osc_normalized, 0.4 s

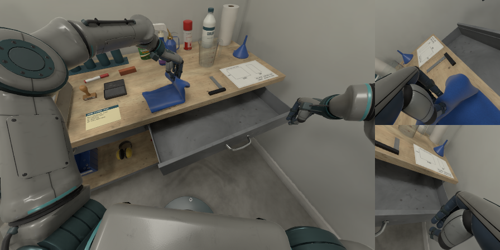R 458 -357 230, 0 -1 -100, 98 -18 0, 5, tips 15 38 122, 21 58 122, 4 58 123, -12 58 120, -27 60 108. L 651 114 254, 0 0 -100, -52 85 0, 5, tips 15 -36 122, 21 -58 122, 2 -54 125, -13 -51 120, -28 -52 107. Camera 123 7 609, 58 6 -81, 10 -100 0

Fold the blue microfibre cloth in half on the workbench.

[0.000, 0.000, 0.000, 0.000, 0.000, 0.000, 0.89, 0.000, 0.000, 0.000, 0.000, 0.000, 0.000, 0.000, 0.000, 0.000, 0.000, 0.000, 0.000, 0.000, 0.000, 0.000, -0.196, 0.312, -0.169, 0.000, 0.000, 0.000, 1.00, 0.000, 0.000, 0.000, 0.000, 0.000, 0.000, 0.000, 0.000, 0.000, 0.000, 0.000, 0.000, 0.000, 0.000, 0.000]
